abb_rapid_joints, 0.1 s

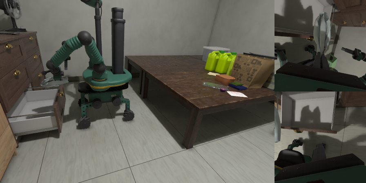R joints 95 62 102 129 -52 68 14, 369 -255 476, 10 25 -96, 33 -92 -21, 0. L joints 67 34 61 124 23 51 -28, 385 96 488, -5 -75 -66, -4 -66 75, 3. Torso joints 110. Base. Camera 194 1410 952, -35 -84 -42, -93 35 7
T_ROB_R: MoveAbsJ [94.9,62.4,101.5,129.1,-52.2,68.3,13.5], vmax, fine, tool0;
T_ROB_R: g_MoveTo 0.0;
T_ROB_L: MoveAbsJ [67.2,34.2,61.3,124.3,22.9,51.0,-28.0], vmax, fine, tool0;
T_ROB_L: g_MoveTo 3.4;
Set_torso [109.6];
Set_base [0.0,0.0,0.0];

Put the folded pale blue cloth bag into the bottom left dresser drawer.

T_ROB_R: MoveAbsJ [95.2,62.2,103.0,128.5,-51.1,69.5,13.4], vmax, fine, tool0;
T_ROB_R: g_MoveTo 0.3;
T_ROB_L: MoveAbsJ [67.9,32.9,62.2,124.0,23.7,52.2,-27.8], vmax, fine, tool0;
T_ROB_L: g_MoveTo 0.1;
Set_torso [85.4];
Set_base [-0.1,-0.2,0.0];
